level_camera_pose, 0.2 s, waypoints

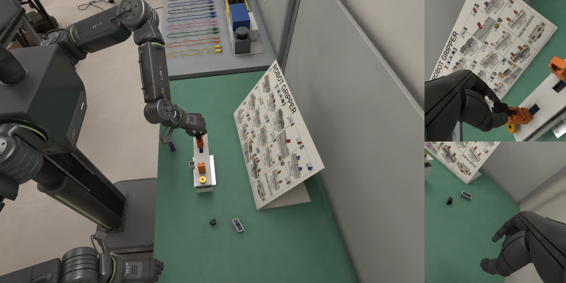R -209 710 77, 0 100 0, 100 0 8, 19, tips 13 17 104, 13 62 105, 5 37 62, -9 34 55, -18 32 50. L -98 706 510, -2 97 24, -100 0 -9, 9, tips 13 -24 104, 13 -54 105, 6 -37 54, -8 -35 48, -18 -35 44. Base. Camera 912, -5 83 56, 100 7 0
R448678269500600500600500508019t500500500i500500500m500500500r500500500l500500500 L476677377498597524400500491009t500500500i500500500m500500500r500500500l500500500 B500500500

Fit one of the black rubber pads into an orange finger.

Rm500499500 L475677378498597524400500491000t500493498i501507498
